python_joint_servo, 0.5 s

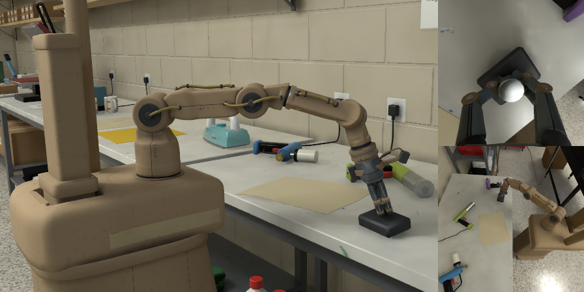R joints 42 77 31 -17 62 73, 446 -345 50, 25 -23 -94, -67 -75 0, 11, tips 0 -17 120, 10 9 122, -10 9 122. Torso joints 535. Camera -465 -1129 445, 51 83 -20, 85 -53 -4
arm.servo_j([0.728, 1.337, 0.536, -0.294, 1.082, 1.282])
arm.gripper.move(0.011)
arm.move_thumb(0.000, -0.017, 0.120)
arm.move_index(0.010, 0.009, 0.122)
arm.move_middle(-0.010, 0.009, 0.122)
torso.move(0.535)

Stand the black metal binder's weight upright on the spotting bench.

arm.servo_j([0.729, 1.344, 0.530, -0.289, 1.076, 1.281])
arm.gripper.move(0.006)
arm.move_thumb(0.000, -0.018, 0.120)
arm.move_middle(-0.010, 0.010, 0.122)
